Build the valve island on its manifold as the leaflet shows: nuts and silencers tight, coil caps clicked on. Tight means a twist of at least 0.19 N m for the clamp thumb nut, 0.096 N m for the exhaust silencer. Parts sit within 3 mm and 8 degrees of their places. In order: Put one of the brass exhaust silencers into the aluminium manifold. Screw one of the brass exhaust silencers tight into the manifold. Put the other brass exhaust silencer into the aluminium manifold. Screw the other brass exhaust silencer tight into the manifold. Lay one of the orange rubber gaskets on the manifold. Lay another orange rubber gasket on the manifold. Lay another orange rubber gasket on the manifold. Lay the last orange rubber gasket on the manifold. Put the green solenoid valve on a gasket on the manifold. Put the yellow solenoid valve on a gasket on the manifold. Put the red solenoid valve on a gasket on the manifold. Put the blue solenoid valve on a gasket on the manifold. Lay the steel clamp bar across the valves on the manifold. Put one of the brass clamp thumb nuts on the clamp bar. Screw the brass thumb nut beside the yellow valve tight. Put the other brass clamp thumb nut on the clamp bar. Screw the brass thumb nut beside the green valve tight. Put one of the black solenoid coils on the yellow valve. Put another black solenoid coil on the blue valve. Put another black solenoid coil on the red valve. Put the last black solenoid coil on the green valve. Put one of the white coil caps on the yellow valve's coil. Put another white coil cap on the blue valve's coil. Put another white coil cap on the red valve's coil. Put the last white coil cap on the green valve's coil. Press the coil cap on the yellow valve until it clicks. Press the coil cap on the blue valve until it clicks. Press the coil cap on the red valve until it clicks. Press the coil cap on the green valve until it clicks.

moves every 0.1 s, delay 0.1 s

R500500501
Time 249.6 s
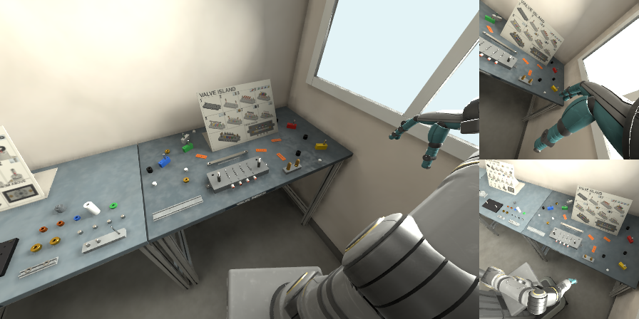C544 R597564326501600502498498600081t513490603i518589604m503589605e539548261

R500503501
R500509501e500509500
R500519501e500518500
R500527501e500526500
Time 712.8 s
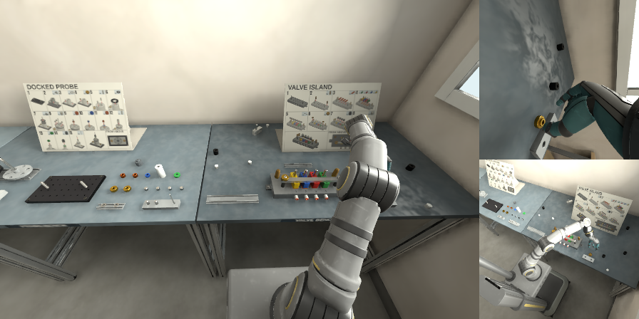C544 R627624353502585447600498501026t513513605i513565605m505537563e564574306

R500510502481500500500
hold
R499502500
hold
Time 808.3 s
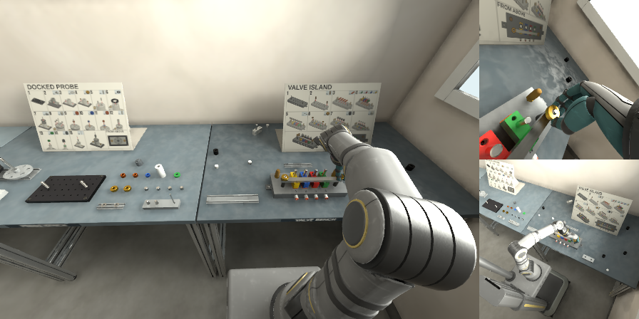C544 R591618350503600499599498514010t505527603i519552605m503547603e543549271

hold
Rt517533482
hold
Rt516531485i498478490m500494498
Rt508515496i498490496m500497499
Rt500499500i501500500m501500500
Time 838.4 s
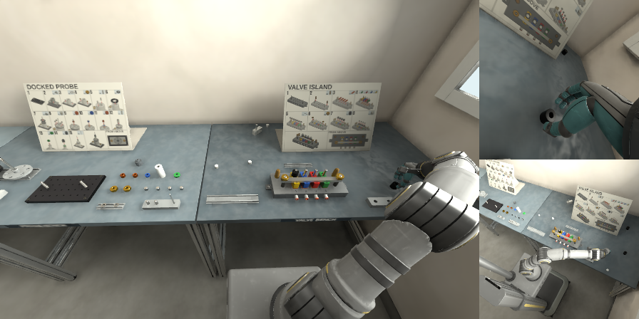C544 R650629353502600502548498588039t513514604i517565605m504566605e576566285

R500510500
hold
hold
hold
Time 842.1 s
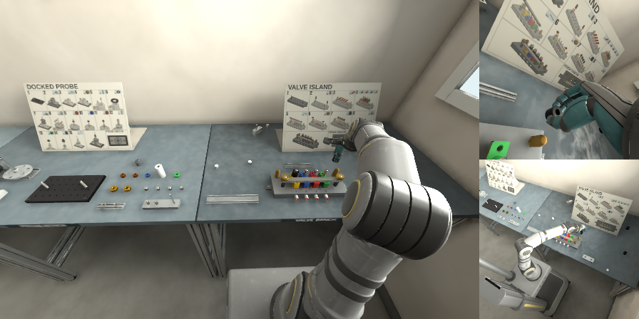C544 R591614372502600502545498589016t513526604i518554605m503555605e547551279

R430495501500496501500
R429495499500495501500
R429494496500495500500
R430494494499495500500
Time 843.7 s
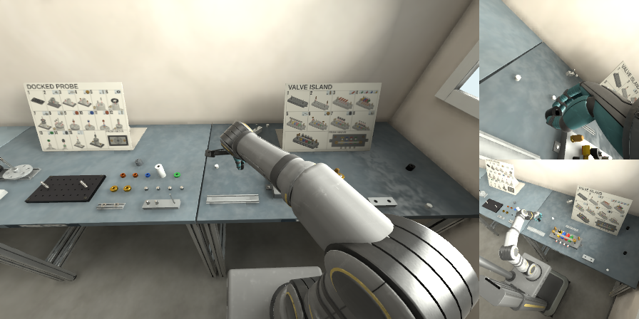C544 R498607356501600502517498599017t513525605i518553605m504554605e535548261

R436498470500489500500
R437497468500490501500t501511497
R442497470500490501500
R450498474500491501500
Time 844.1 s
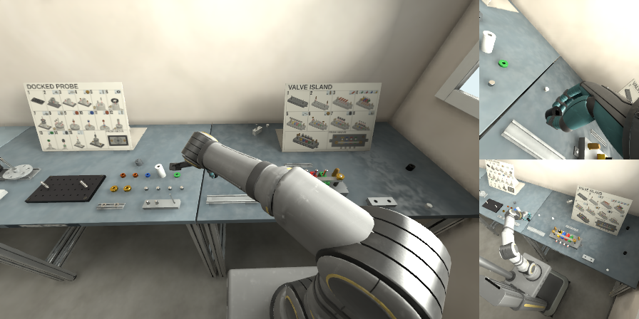C544 R476606346501600502505498600016t513525605i518553605m504554605e533548263

R467499484
hold
R496500498
R500500500
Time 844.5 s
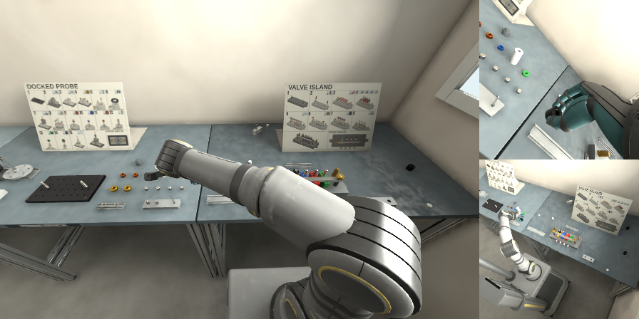C544 R465606341501600502498498600016t513525605i518553605m504554605e531548267

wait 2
B500498500
B501491500
B503481500
B505470500
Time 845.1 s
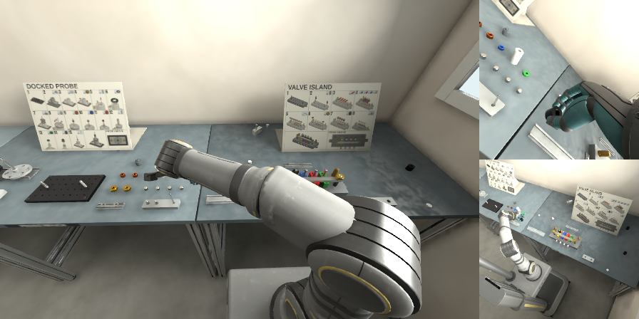C544 R465606341501600502498498600016t513525605i518553605m504554605e532548267

B506461500
B507452500
B508445500
B509438500
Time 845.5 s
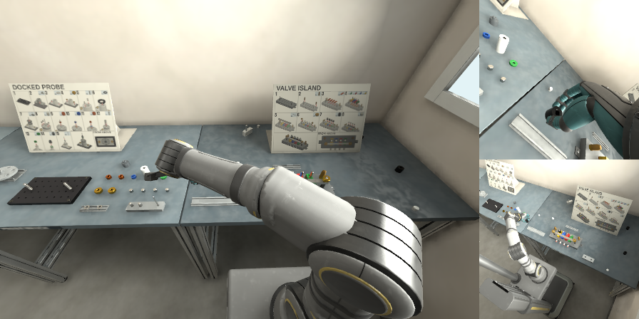C544 R466606341501600502498498600016t513525605i518553605m504554605e532548267

B509433500
B510430500
B510429500
B510429500
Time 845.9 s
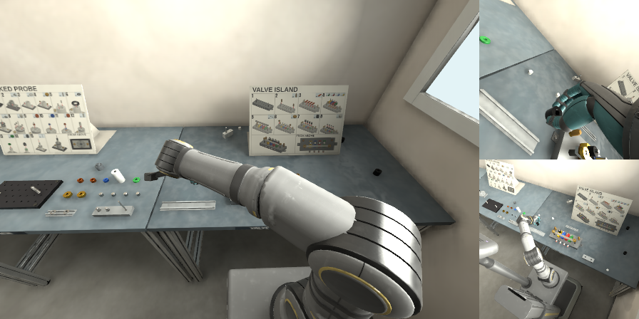C544 R465606341500600502498498600016t513525605i518553605m504554605e531548267

B510430500
B510433500
B509438500
B508444500
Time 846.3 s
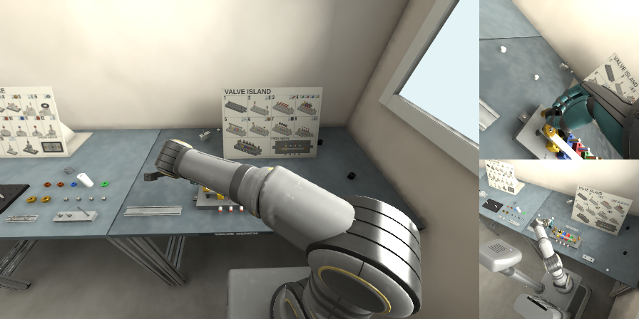C544 R465606341500600502498498600016t513525605i518553605m504554605e531548267

B507452500
B506460500
B505470500
B503480500
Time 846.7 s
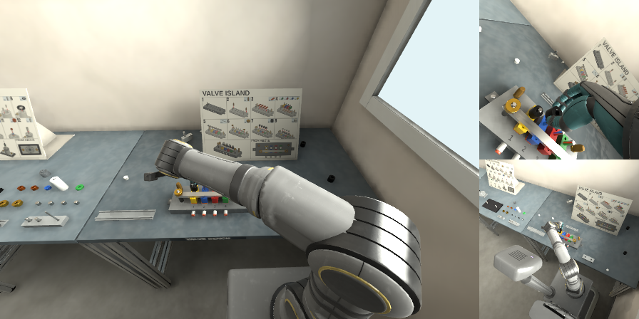C544 R465606341500600502498498600016t513525605i518553605m504554605e531548267

B501490500
hold
hold
hold
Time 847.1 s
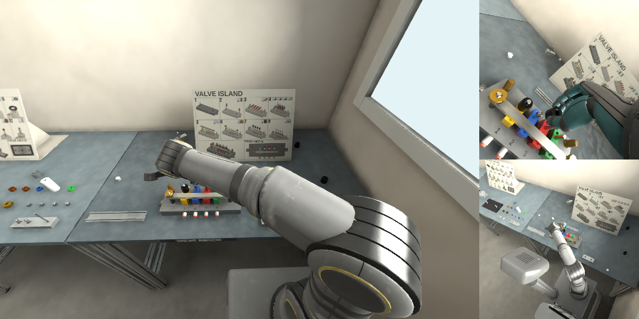C544 R465606341500600502498498600016t513525605i518553605m504554605e531548267

hold
R496502501
R491505501
R488508501
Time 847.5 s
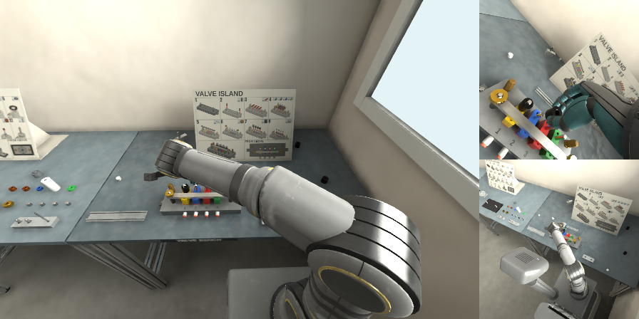C544 R465606341501600502498498600016t513525605i518553605m504554605e531548267

R490507502
R494505502
hold
hold
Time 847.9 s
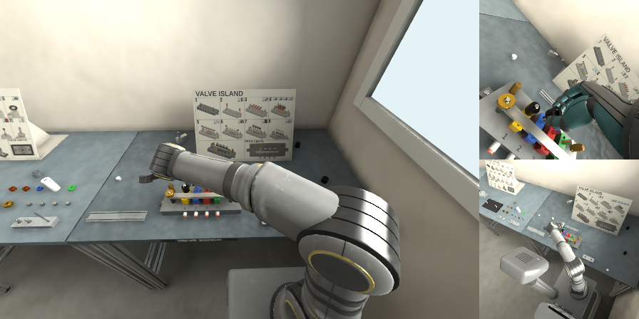C544 R461609341501600502498498600016t513525605i518553605m504554605e529549271

hold
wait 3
R502499500
hold
hold
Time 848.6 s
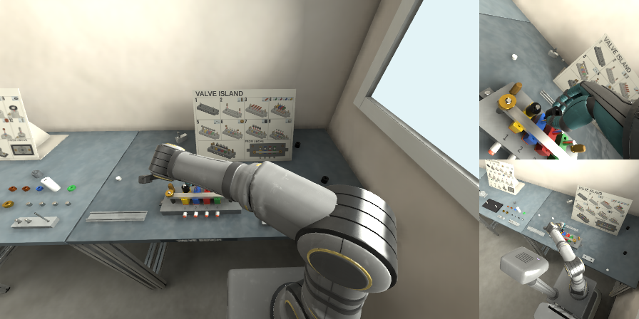C544 R461609341501600502498498600016t513525605i518553605m504554605e529549271

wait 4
R504500502
R506501502
R506504502
R504507501
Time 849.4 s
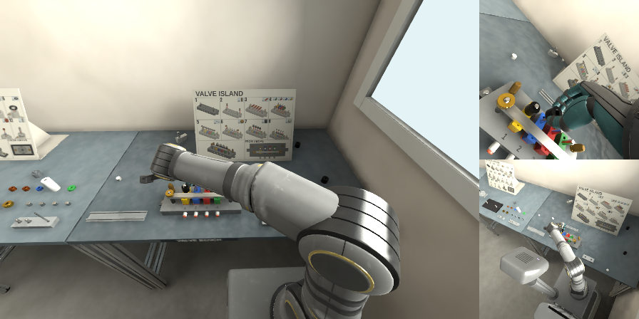C544 R462609341501600502498498600016t513525605i518553605m504554605e530549271

R502510500
R501511500
R501511500
R501511501
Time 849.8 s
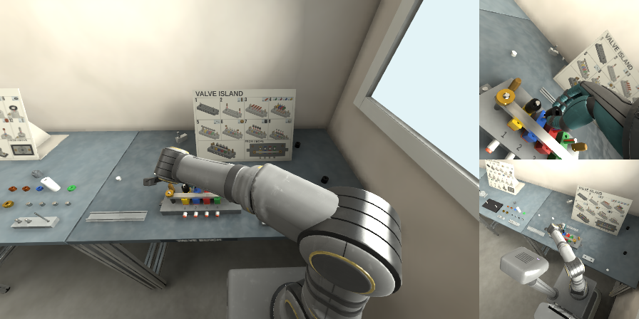C544 R463612341500600502498498600016t513525605i518553605m504554605e530549271

R501511501
R501511501
R501509501
R501507500
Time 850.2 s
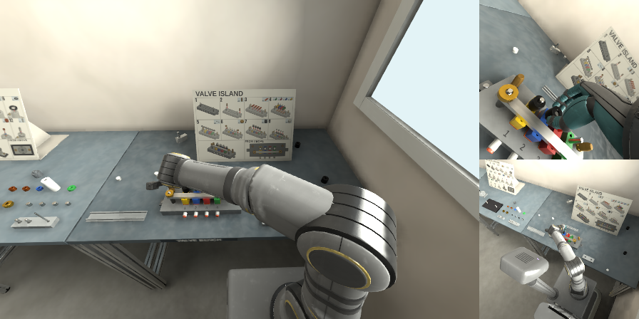C544 R463616341501600502498498600016t513525605i518553605m504554605e529549272

hold
hold
hold
hold
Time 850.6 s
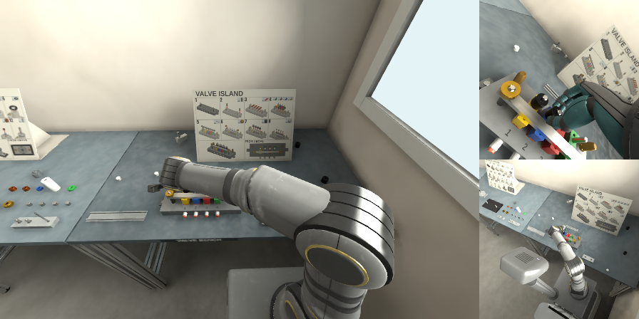C544 R463618341501600502498498600016t513525605i518553605m504554605e529549272

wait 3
Rt501506498i500497499m500498499
Rt500501500i500499500m500499500
Rt500499500i500501500m500501500
Rt500498500i500502500m500502500
Rt500498500i500503500m500503500
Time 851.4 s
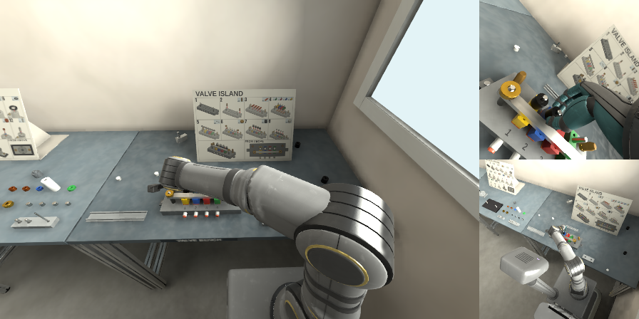C544 R463618341501600502498498600019t513523605i518554605m504555605e529549272

R500500501t500497500i500503500m500503500
Rt500493500i500506500m500506500
hold
Rt499495500i500504500
